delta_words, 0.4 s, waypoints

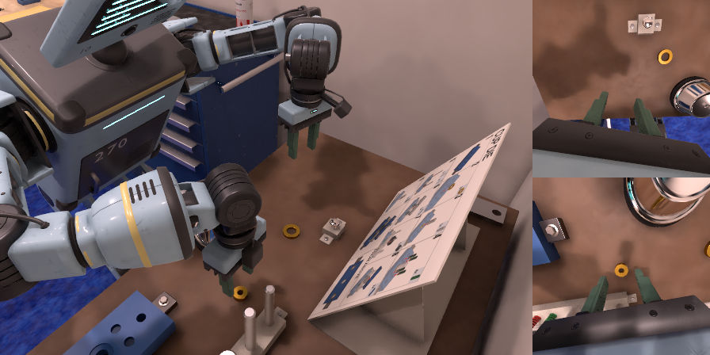R -49 582 392, -1 100 0, 57 0 82, 47. L 82 501 677, 0 100 0, -79 0 -61, 46. Base. Camera 638, 0 66 75, 100 0 0

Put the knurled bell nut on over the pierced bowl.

R right 1 down 17 near 1 cw 1 L right 0 B500500500
